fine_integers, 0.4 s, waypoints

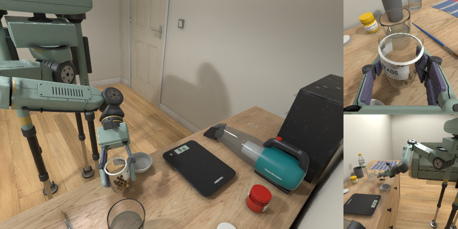R 730 19 74, 82 -29 -50, -42 -89 -18, 57. Camera 1055 -126 482, -63 60 -50, 64 76 11
72970,1884,7445,25662,-7183,15329,5729

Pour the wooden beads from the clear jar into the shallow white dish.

71687,6283,9247,27482,-10676,14769,4032
